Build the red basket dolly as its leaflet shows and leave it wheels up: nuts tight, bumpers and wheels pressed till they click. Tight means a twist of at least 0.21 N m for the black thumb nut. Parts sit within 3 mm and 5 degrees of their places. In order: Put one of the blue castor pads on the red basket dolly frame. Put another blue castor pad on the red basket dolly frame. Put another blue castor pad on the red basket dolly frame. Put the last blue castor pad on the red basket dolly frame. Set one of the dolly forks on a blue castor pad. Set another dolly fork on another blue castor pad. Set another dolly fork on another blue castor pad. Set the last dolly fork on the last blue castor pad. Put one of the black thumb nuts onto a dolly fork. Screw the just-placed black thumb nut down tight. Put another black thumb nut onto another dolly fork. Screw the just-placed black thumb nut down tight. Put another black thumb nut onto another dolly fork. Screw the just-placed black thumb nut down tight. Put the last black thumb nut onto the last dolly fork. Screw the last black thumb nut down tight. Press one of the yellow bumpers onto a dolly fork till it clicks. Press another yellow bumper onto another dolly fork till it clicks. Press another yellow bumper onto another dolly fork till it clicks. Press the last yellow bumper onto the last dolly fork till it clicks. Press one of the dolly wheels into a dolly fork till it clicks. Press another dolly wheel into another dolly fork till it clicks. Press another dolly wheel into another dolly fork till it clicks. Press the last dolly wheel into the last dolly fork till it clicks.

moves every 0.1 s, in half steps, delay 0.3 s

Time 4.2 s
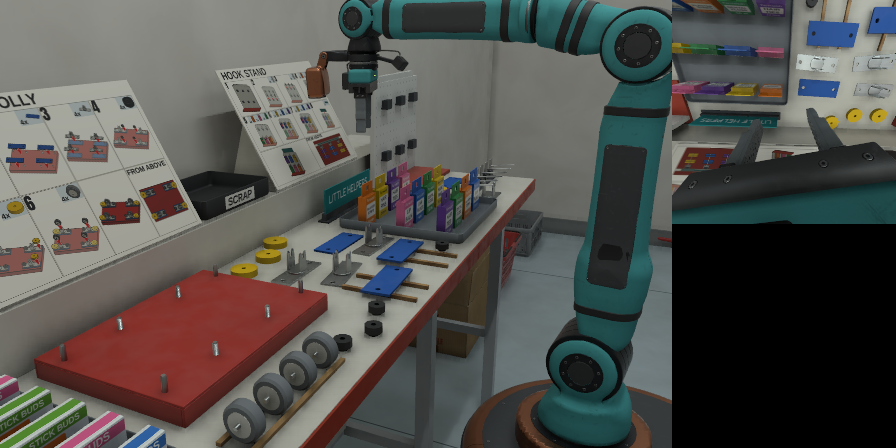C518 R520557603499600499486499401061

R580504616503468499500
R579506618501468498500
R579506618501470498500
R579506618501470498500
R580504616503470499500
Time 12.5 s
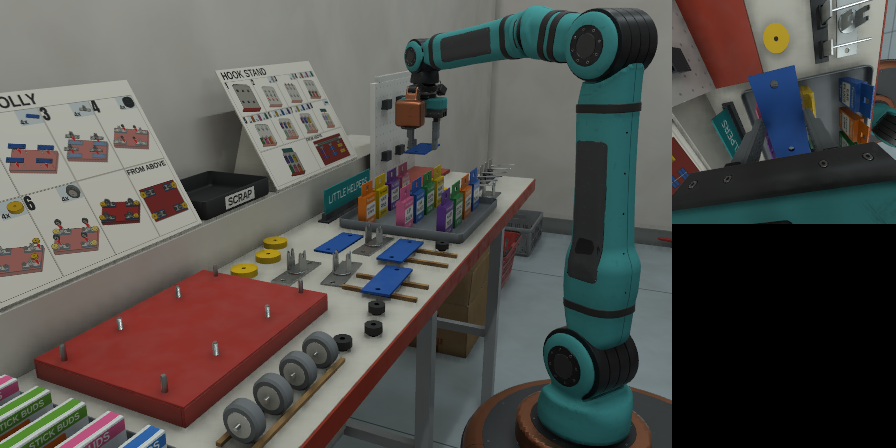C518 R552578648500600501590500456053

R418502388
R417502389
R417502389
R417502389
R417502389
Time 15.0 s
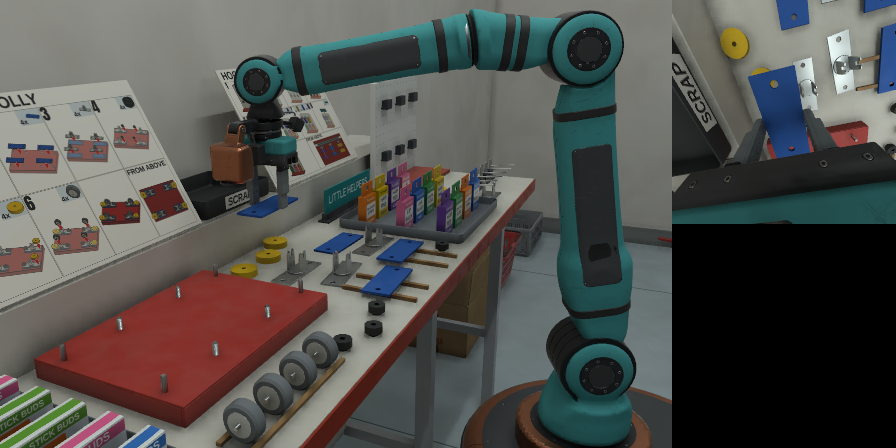C518 R463582530501600501589500454053

R420522395
R429546408
R441568421
R463574451
R481566474
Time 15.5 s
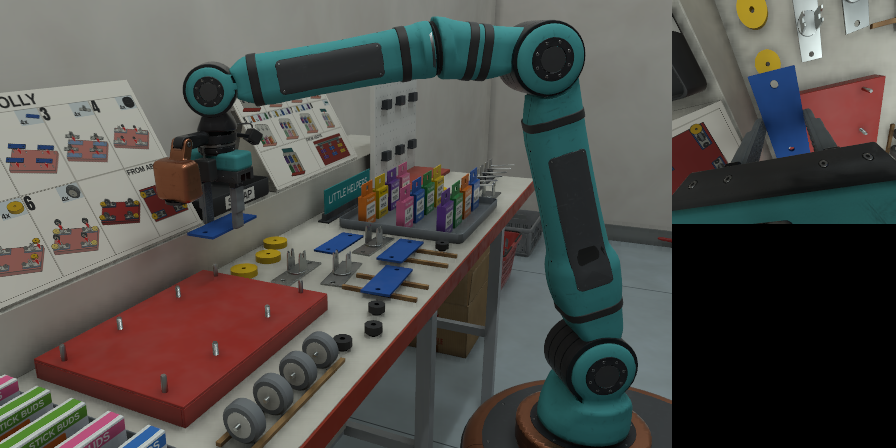C518 R444586504501600501589500454053

R494540493
hold
hold
hold
hold
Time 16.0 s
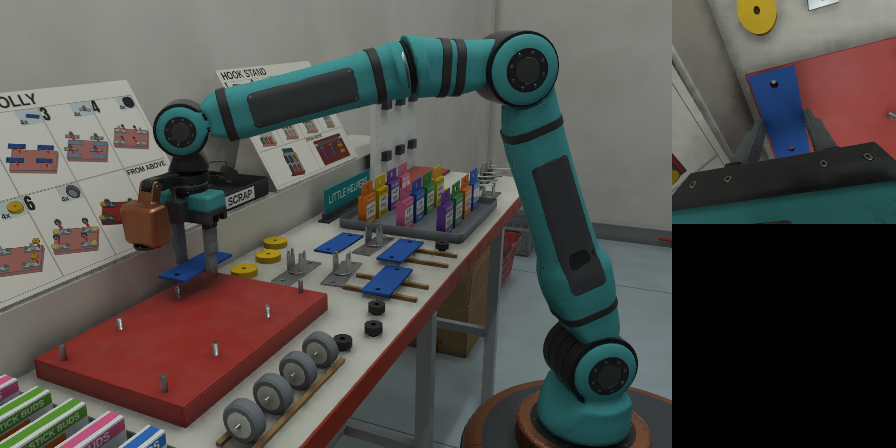C518 R439598498500600501589500454053

hold
hold
R503496503
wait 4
R504498502497500501500
R501502503497500503500
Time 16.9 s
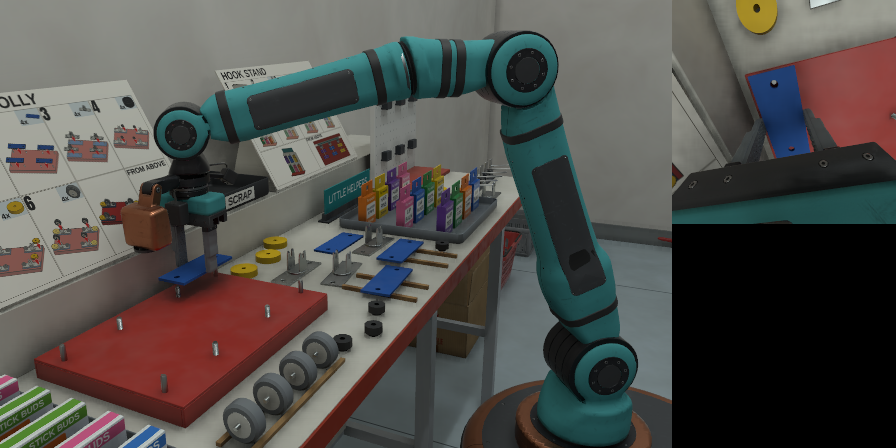C518 R439598498500600501589500454053

R501508503
R501518503
R502526501
R502532501
R502528501
R502522501
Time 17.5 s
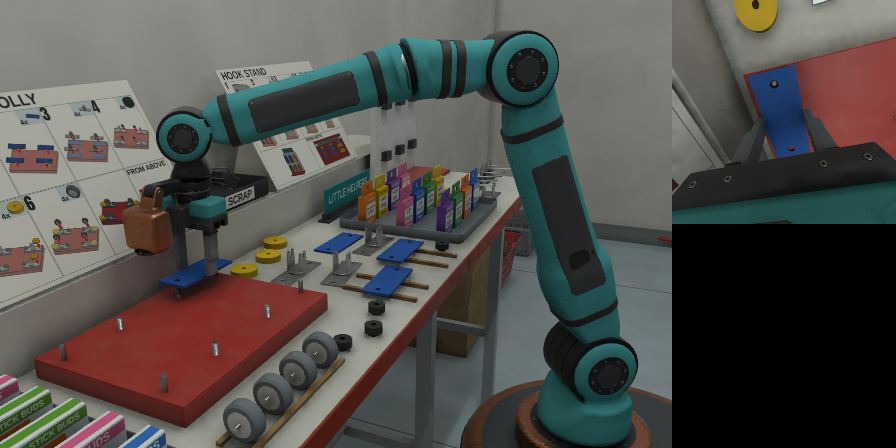C518 R439602498499600499589500454053

R504512502
hold
hold
R502500501499500502514
hold
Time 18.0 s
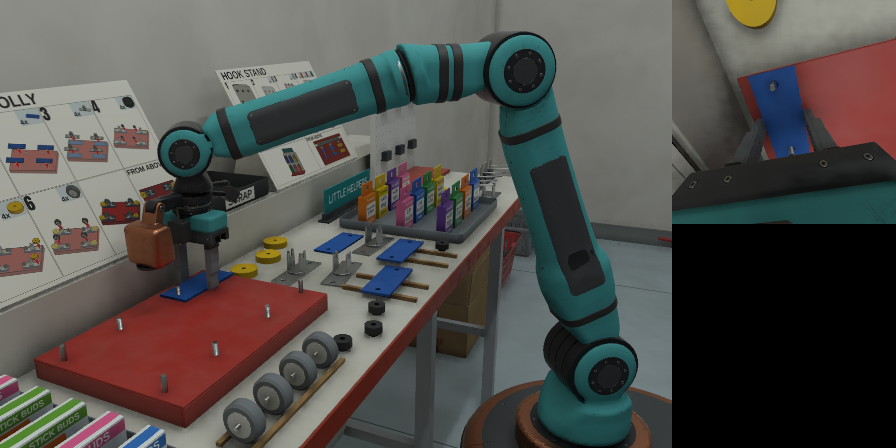C518 R439606498500600499589500454053

hold
hold
R502492501
R504470502
R509444508500502500500
R530422531
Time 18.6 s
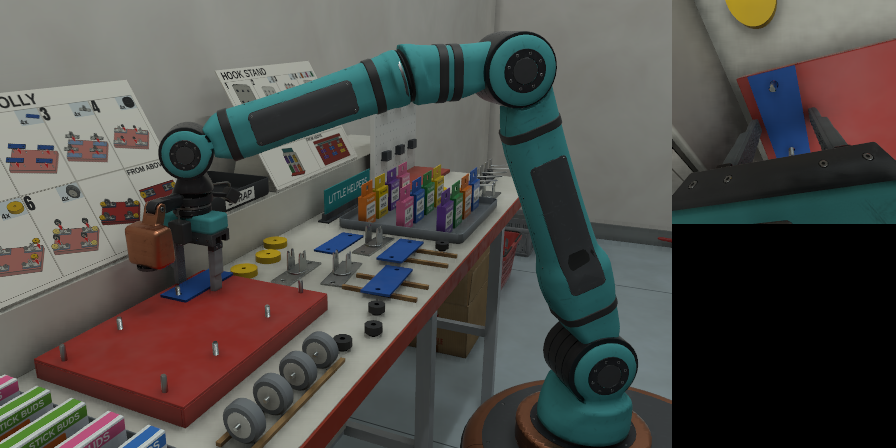C518 R439607498499600499589501454067

R553420558
R575438583
R586464597500500500494
R592486604501502498500
R593496606
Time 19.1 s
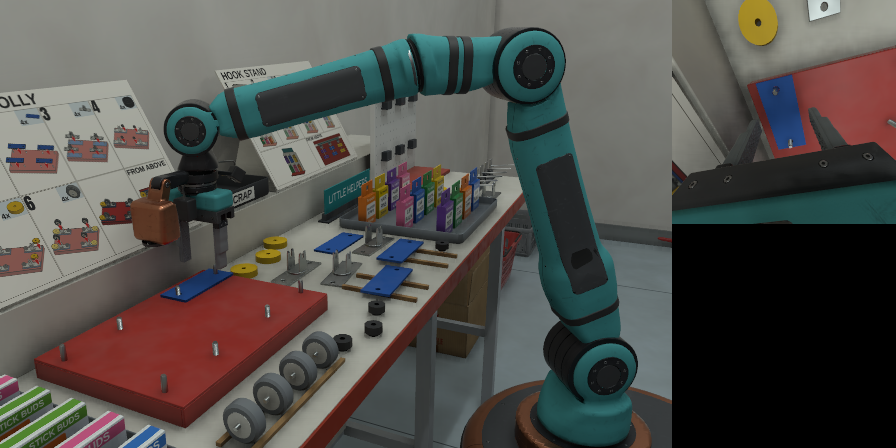C518 R444594504499600499589501453067

R595500607
R595500607
R595498607
R595498607
R595500607
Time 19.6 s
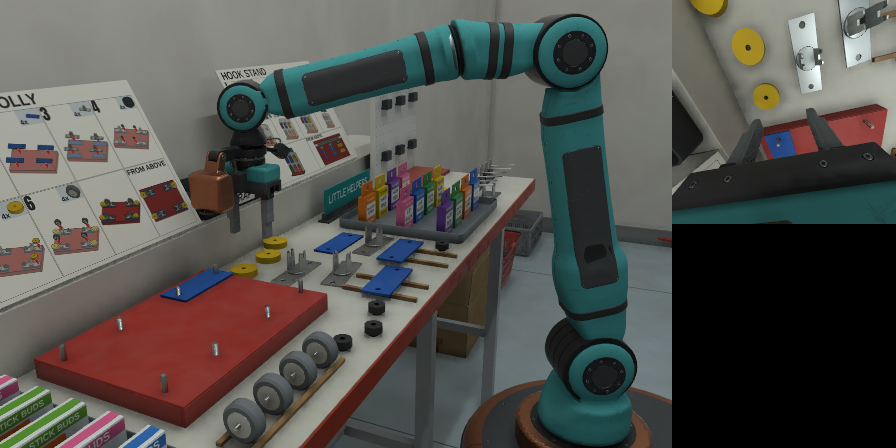C518 R463592527499600499588500453061

R595500607503502499500
R595500607
R593502606
R590518603
R582536593
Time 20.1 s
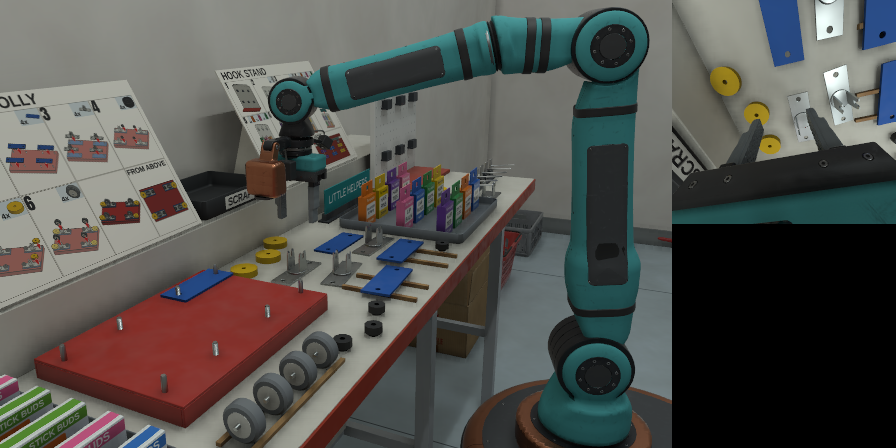C518 R485592552499600499588500452061

R558550567501502498500
R533552539
R515538515
R505520504502500501500
hold
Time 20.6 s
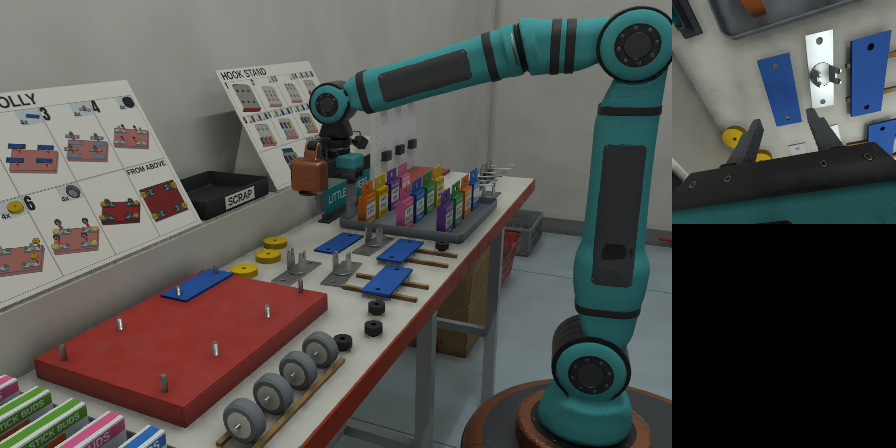C518 R500599569500600499587500452061

hold
hold
hold
hold
hold
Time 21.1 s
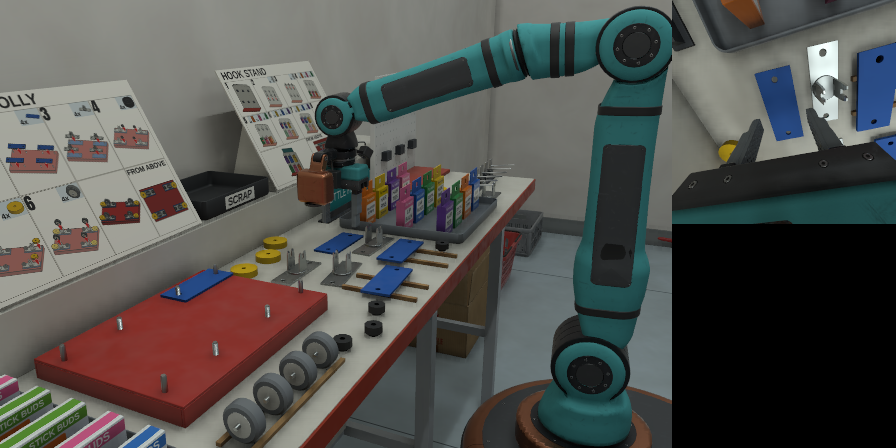C518 R501603570499600500587500451061

R501498498
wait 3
R500514500
R498530499
R497546501501500498500
R497548501
R500542500
R500530500
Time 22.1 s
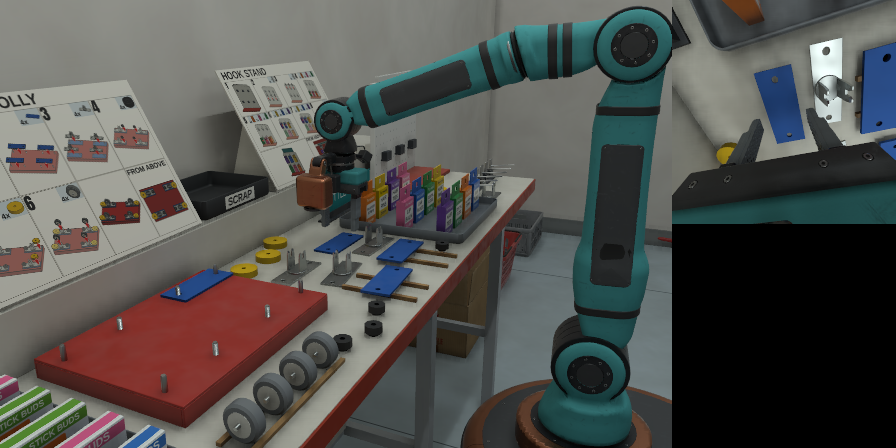C518 R500608570500600500587500451061

R503516499
hold
hold
hold
R502498501500500500480
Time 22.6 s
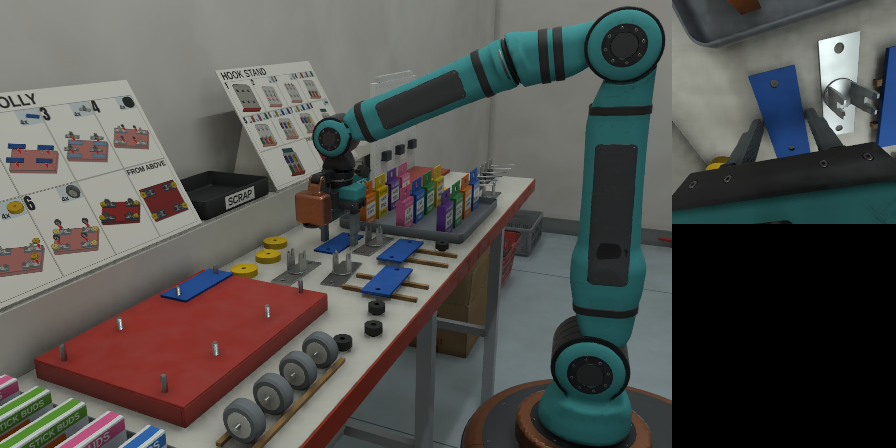C518 R500614570500600500587500451061

hold
hold
R501498498
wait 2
R501478498
R501454498
R494424489
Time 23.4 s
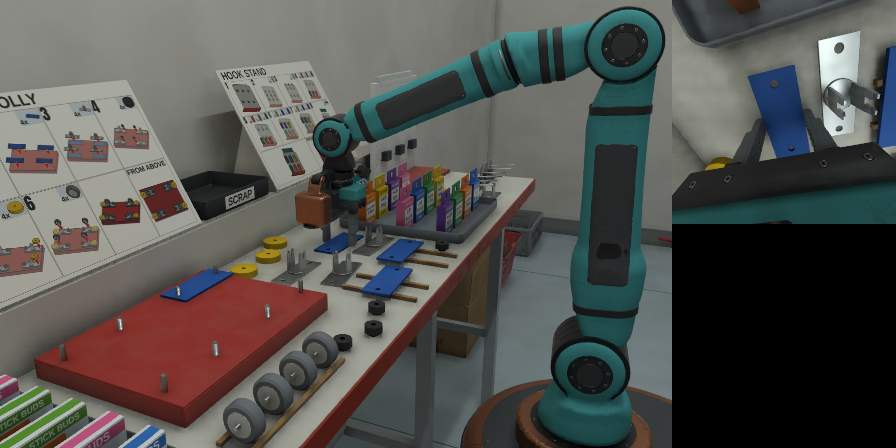C518 R500614570500600500587500451053

R488410482
R483420475
R483442475
R488468482
hold
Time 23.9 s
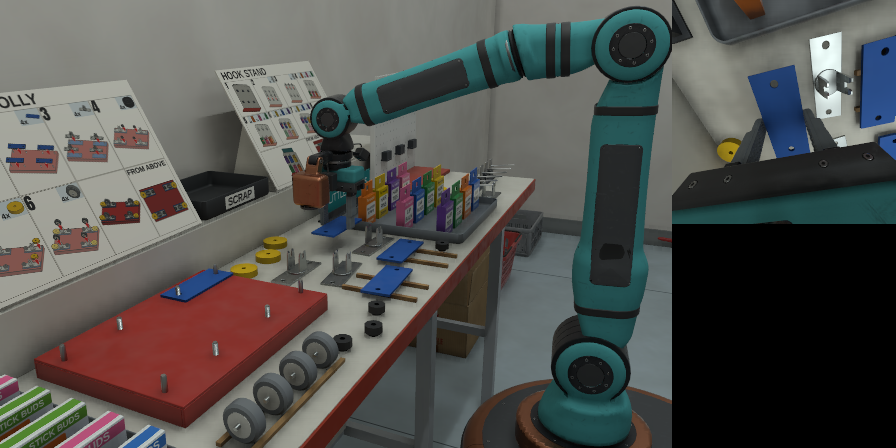C518 R498599567500600500587500451053

hold
hold
R490484483
R477472464
R455462434500498500500
R441466415
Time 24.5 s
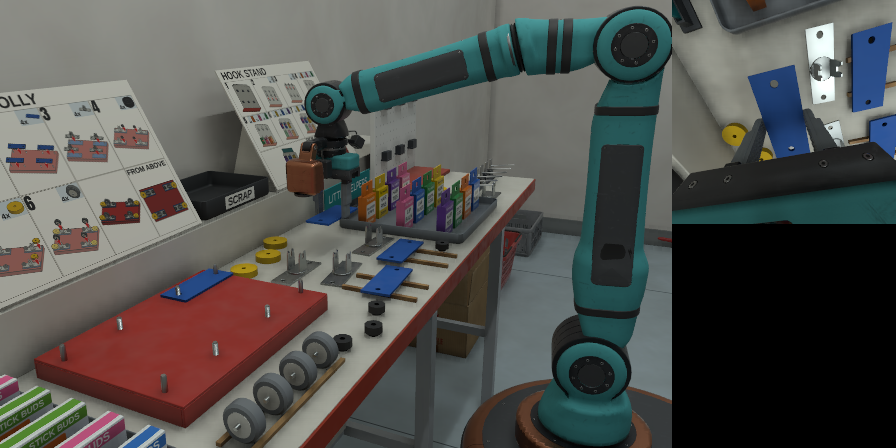C518 R496596565500600500587500451053

R429476399
R425488393
R426496391
R426500391
R426502391
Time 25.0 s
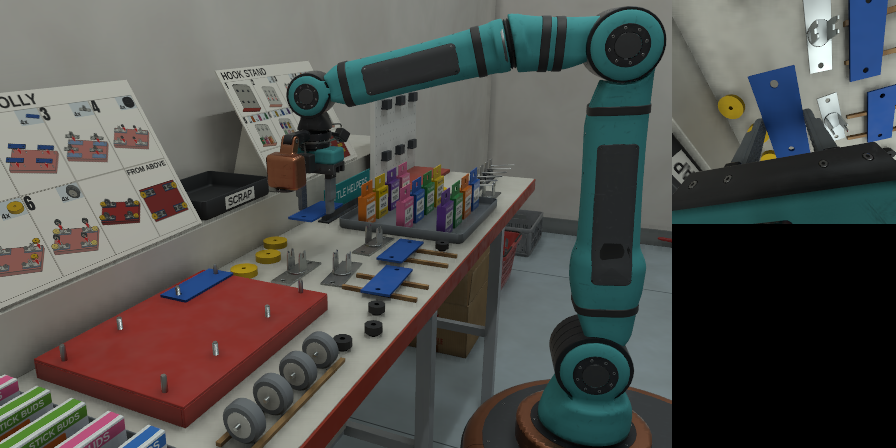C518 R483590547501600501588500452053

R424502390499498502500
R424502390
R425502393
R425502393
R425502393
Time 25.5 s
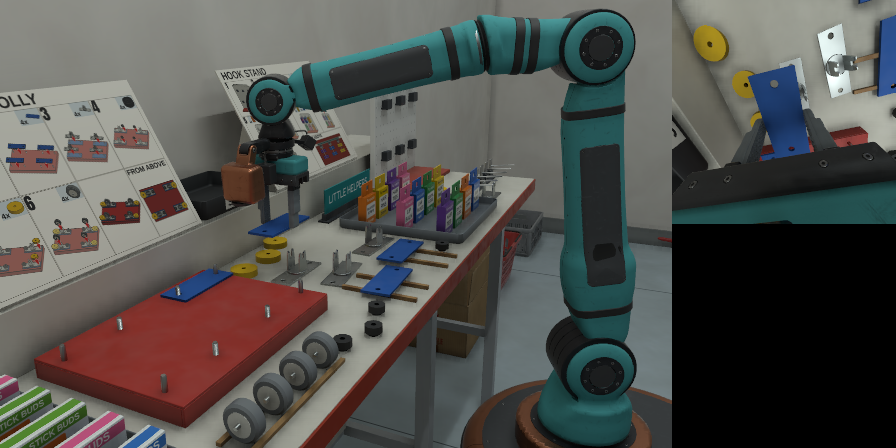C518 R468590526501600501588500452053

R425502393
R425502393
R425502393
R425502393
R425502393
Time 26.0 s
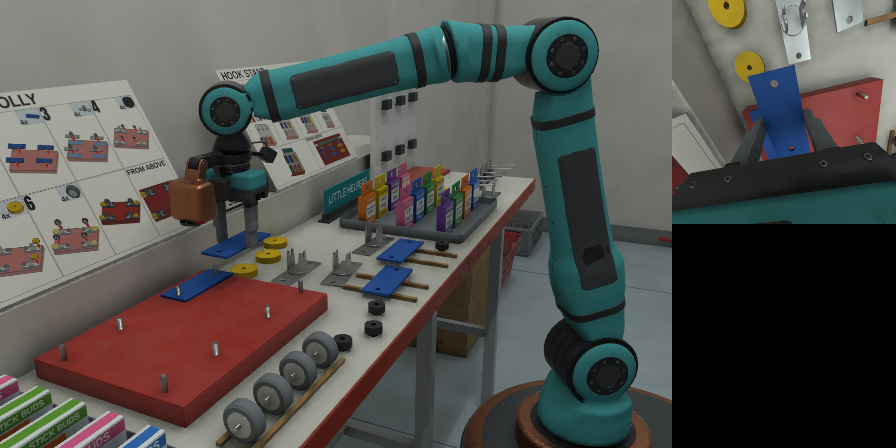C518 R450591500500600501588500453053

R425502393
R425502393497498501500
R425502393
R427502393
R427502393
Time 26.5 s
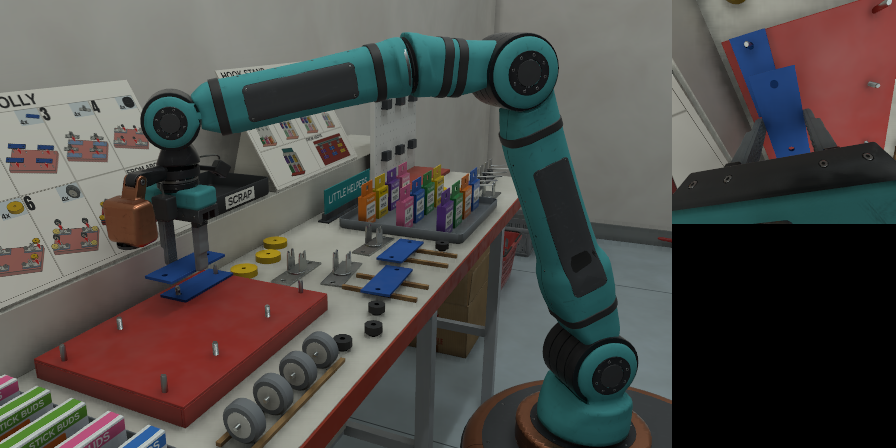C518 R435592479500600501588500453053

R428504394
R432510402
R448522425
R467532455
R489524480
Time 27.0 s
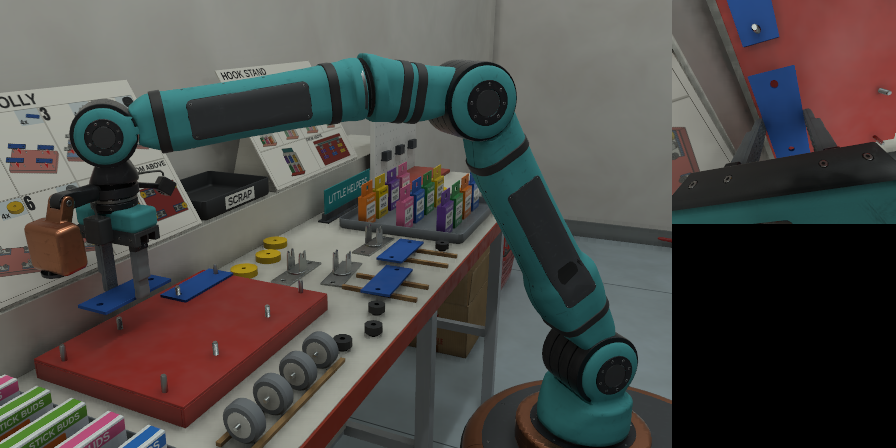C518 R418593455500600500589500454053

R498510495
hold
hold
hold
hold
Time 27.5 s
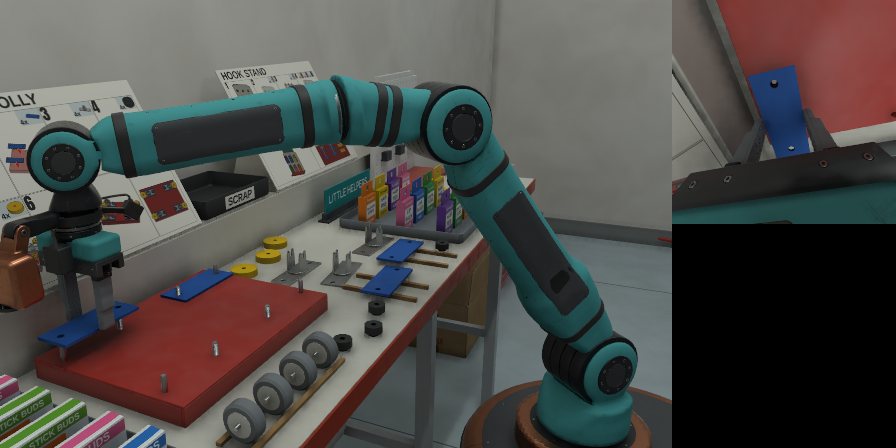C518 R412598447500600500589500454053

hold
R504496502
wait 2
R503498503
R503500503502498501500
R503508503
R502516501
R502526501
R502532501
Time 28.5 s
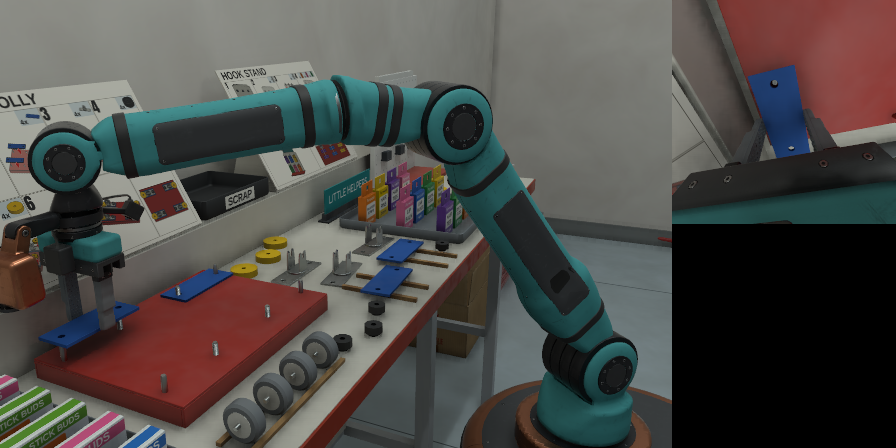C518 R412599448500600500589500454053

R504528502
R504522502
R502510501
hold
R502498501500500500500
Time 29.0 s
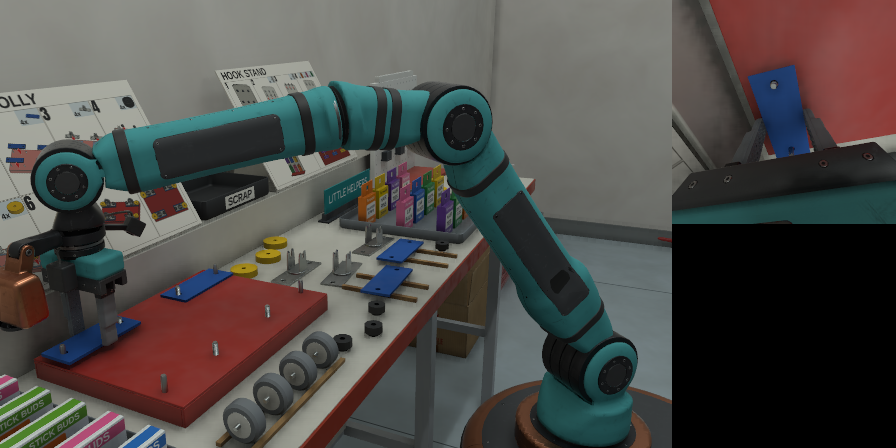C518 R412606448500600500589500454053

hold
hold
R502498501500500500514
hold
hold
R504496502
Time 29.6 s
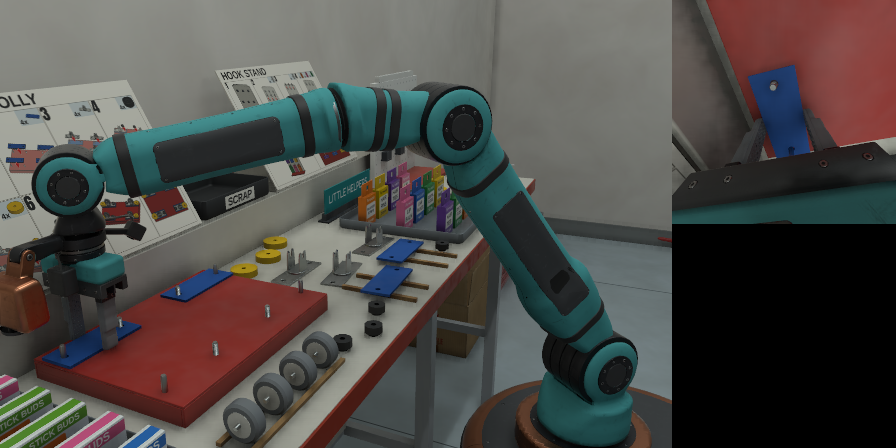C518 R412606448500600500589500454059

R504482502
R505460502
R518434514
R540418533
R565424557
R586446573
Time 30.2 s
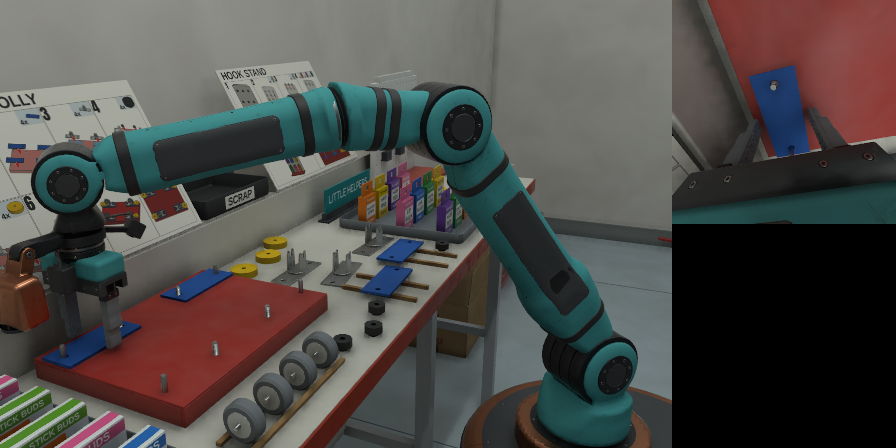C518 R413601448500600500589500454067

R597472582500500500494
R602488586
R603494589
R604496587
R604496587
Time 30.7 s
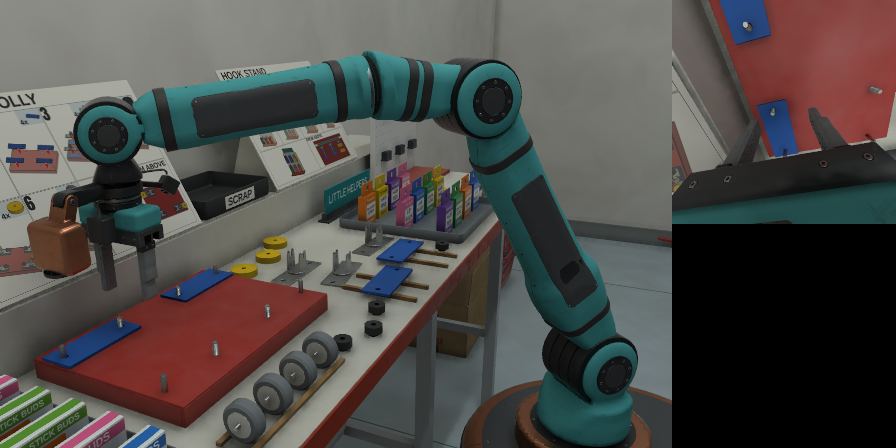C518 R430591463500600500589500454061

R603496589
R603496589
R603496589
R604496587
R604496587
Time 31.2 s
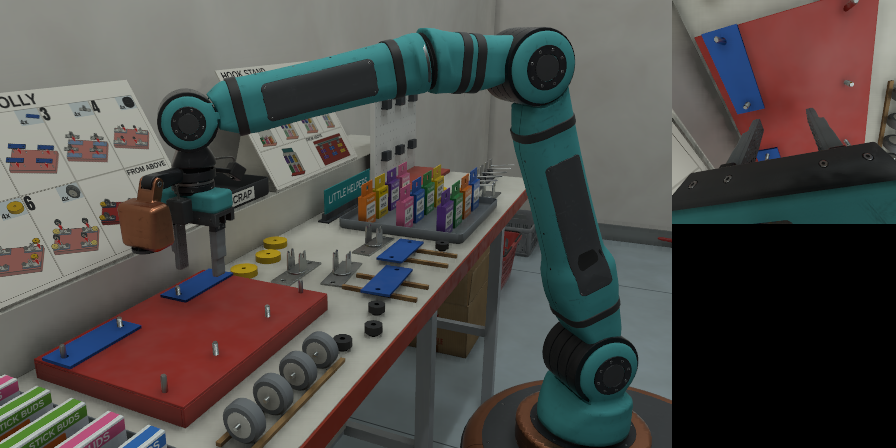C518 R450591480500600500589500454061

R604496587
R603496589
R603496589
R603496589
R603496589
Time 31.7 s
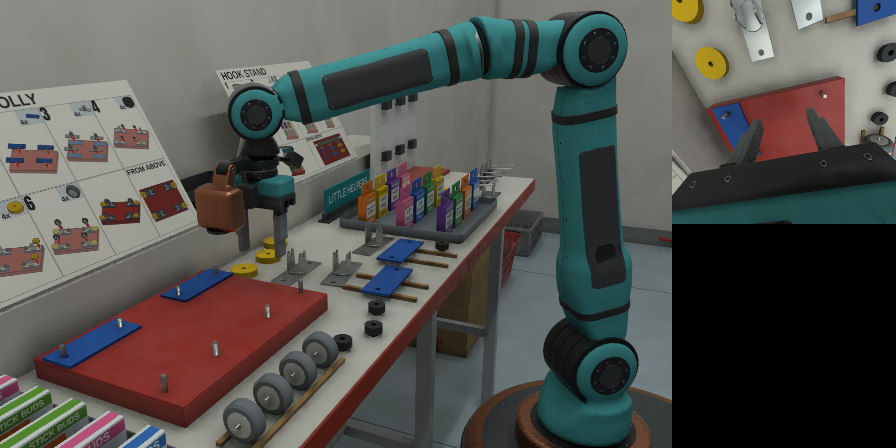C518 R472591499500600500589500454061

R601496588
R602496586
R604496587
R603496589
R603496589
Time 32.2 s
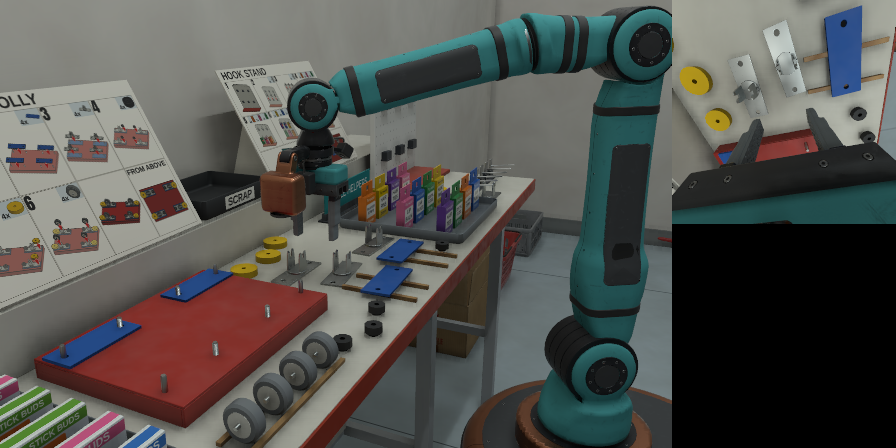C518 R496591520500600500589500454061

R601498588
R604498587
R600510585
R594526580
R573544563
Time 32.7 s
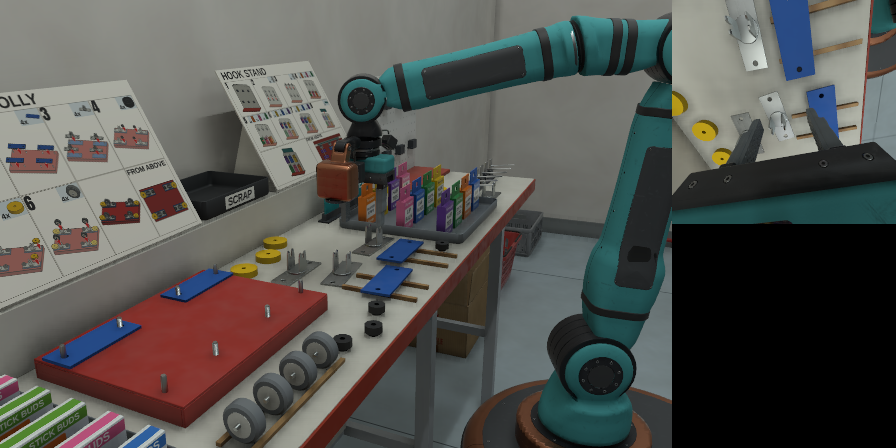C518 R515591537500600500589500454061

R546552540
R522544519
hold
R504508502
hold
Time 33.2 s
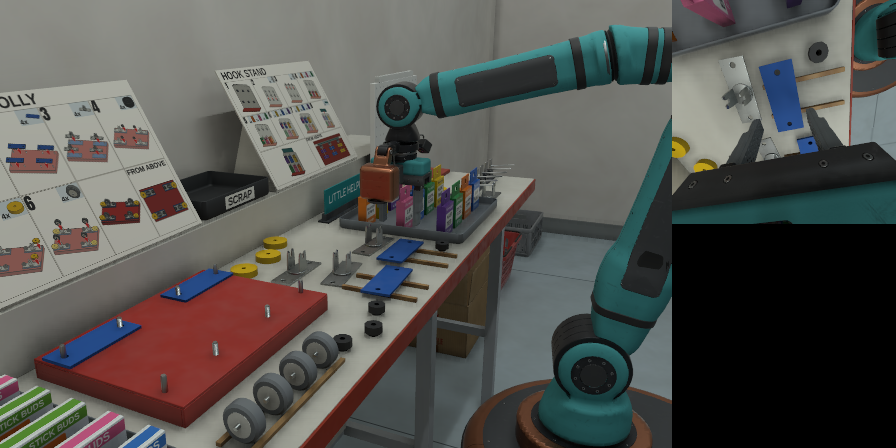C518 R531599551500600500589500454061

hold
hold
hold
R501498498
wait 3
R501514498
R499530497
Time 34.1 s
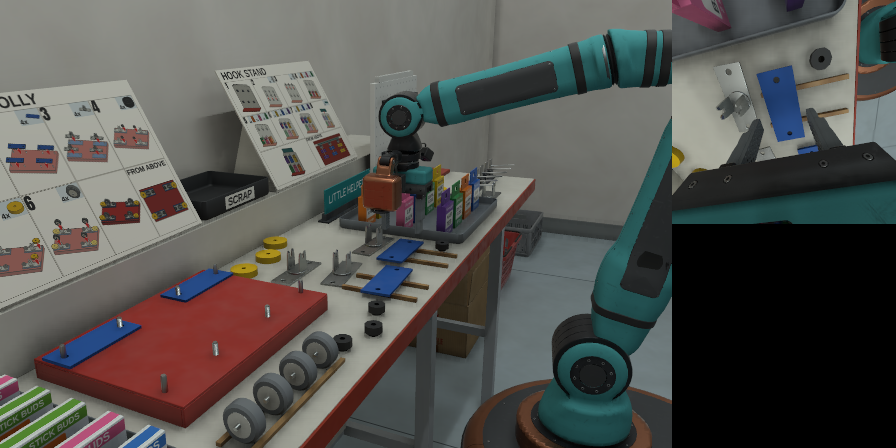C518 R532601552500600500589500454061

R499546497
R501550498500502500500
R501540498
R501530498
R501516498
hold
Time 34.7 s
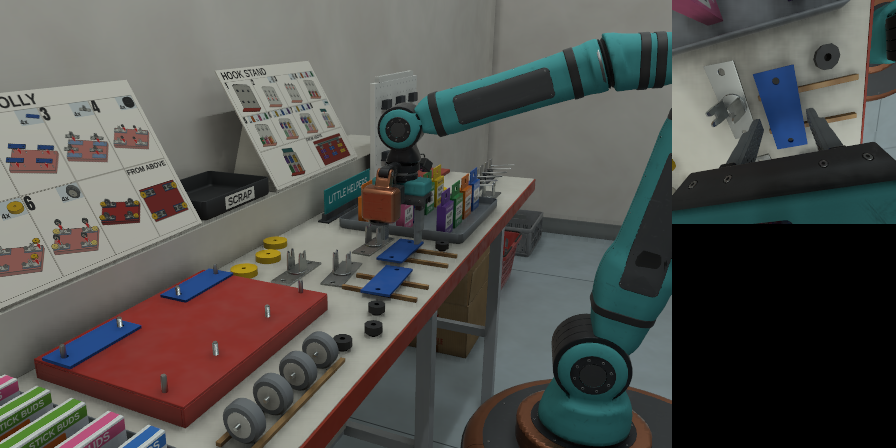C518 R532609551500600500589500454061

hold
hold
R502498501500500500480
hold
hold
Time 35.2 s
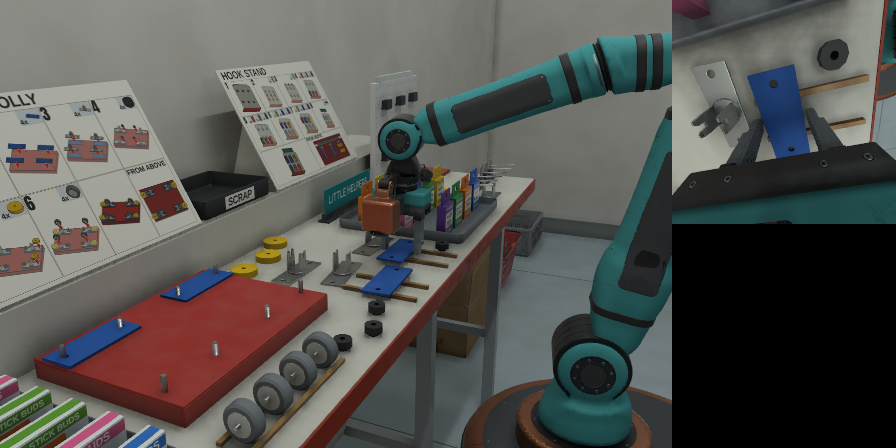C518 R531612551500600500589500454061

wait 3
R501476498
R500454496
R494424489
R487412479
R483420475
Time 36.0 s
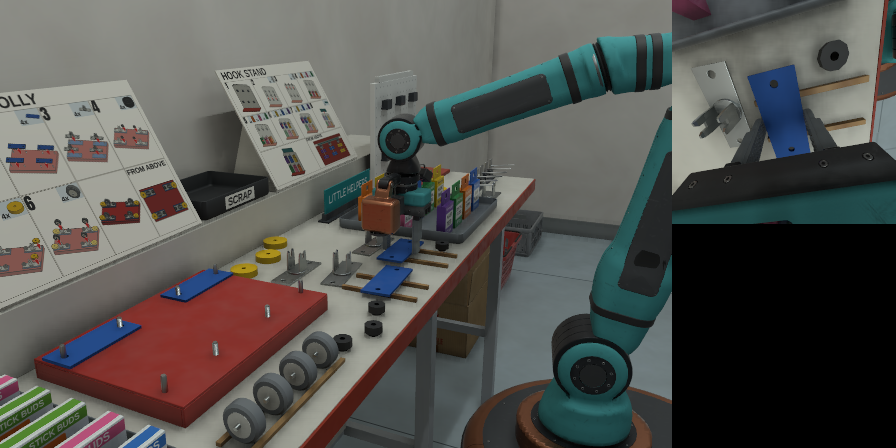C518 R531609551500600500589500454053

R484442476
R490468483
hold
hold
hold
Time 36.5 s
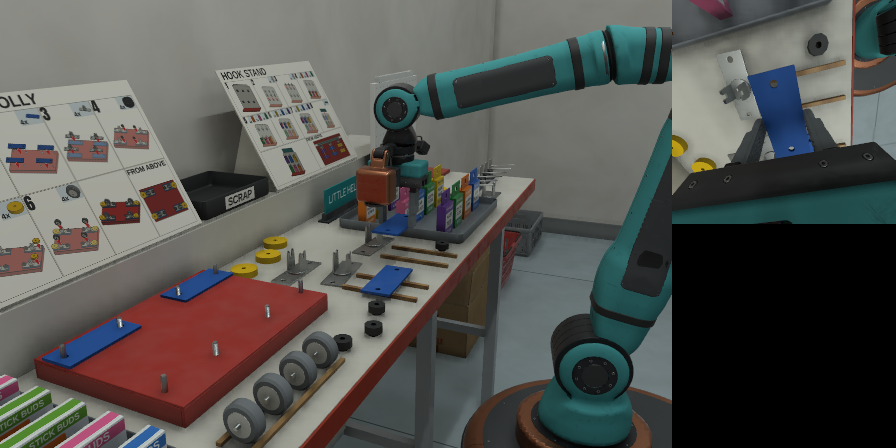C518 R528595547500600500589500454053

R490484483
R475472463
R453462433
R438464414
R426476400
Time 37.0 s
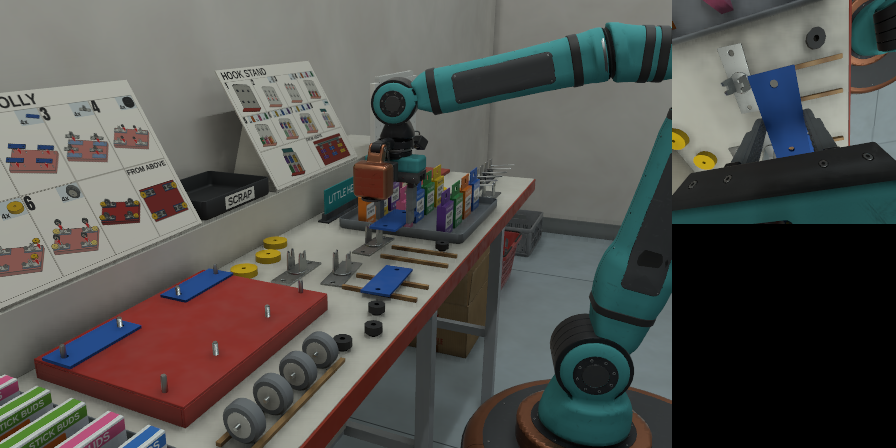C518 R526592544500600500589500453053

R424486395
R423494392
R422498389
R422500389
R421502391
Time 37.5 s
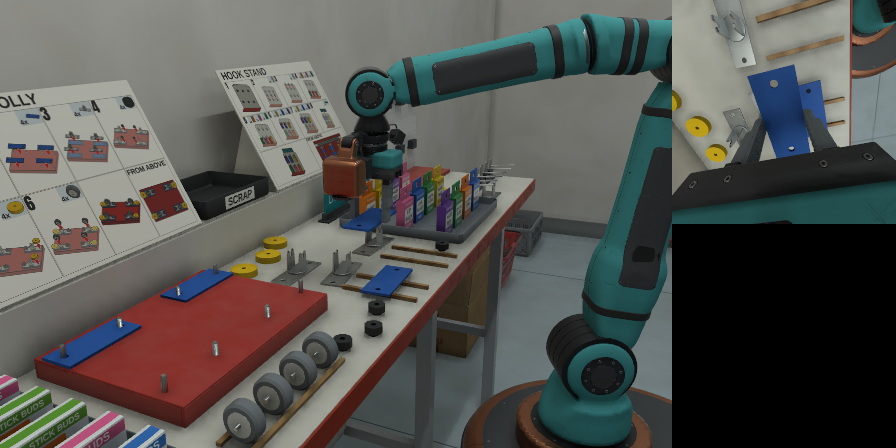C518 R509587521501600501589500453053

R421502391
R421500391
R421500391
R423504392
R427522398
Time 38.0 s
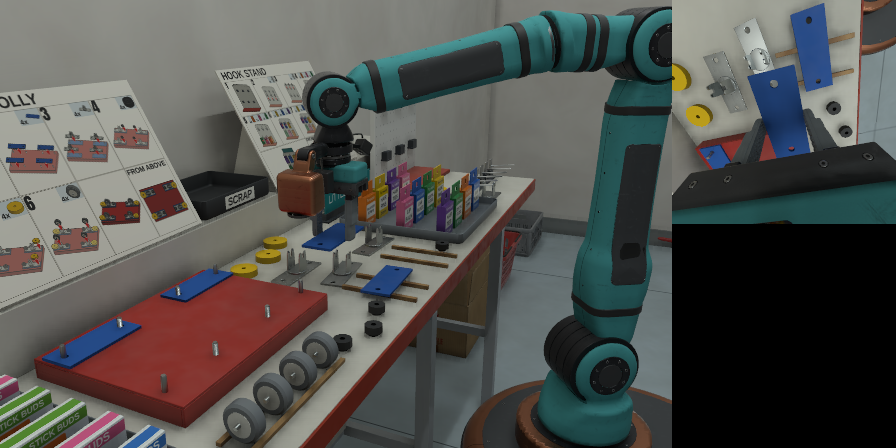C518 R492588498501600501589500454053

R435540410
R455552439
R476550465
R492534488
hold
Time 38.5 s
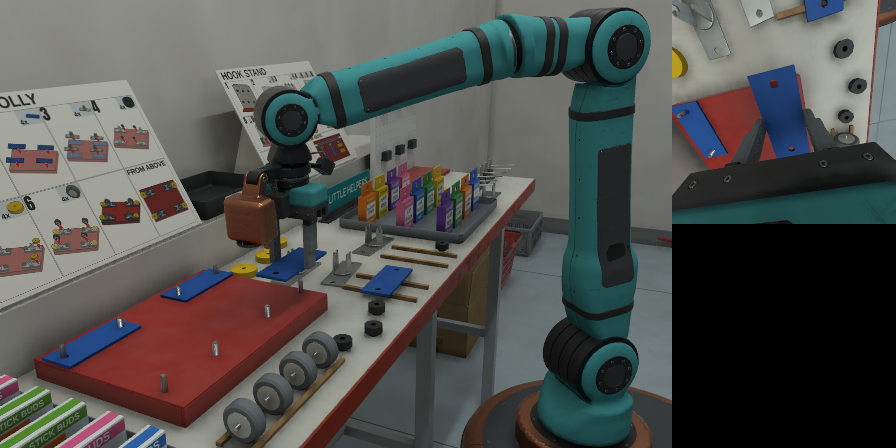C518 R479594479501600501589500454053

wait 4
R504498502
hold
hold
hold
R504498502499500502500
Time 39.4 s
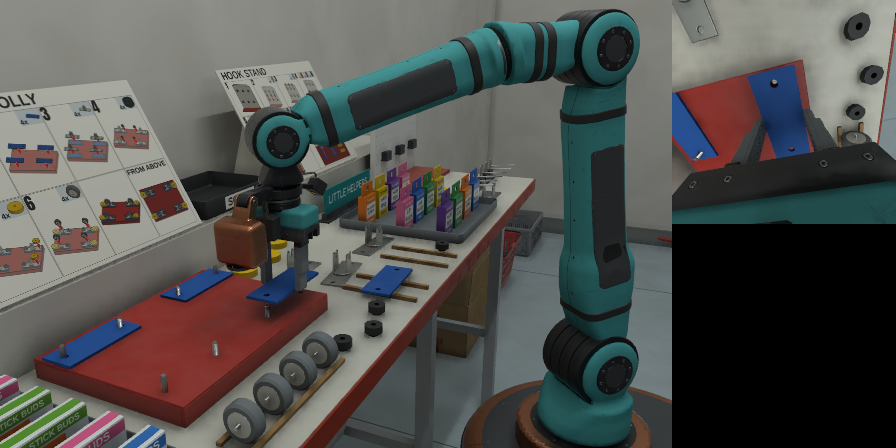C518 R478599478500600500589500454053

R504502502
R504508502
R502518501
R502526501
R502532501
R502528501
R502522501
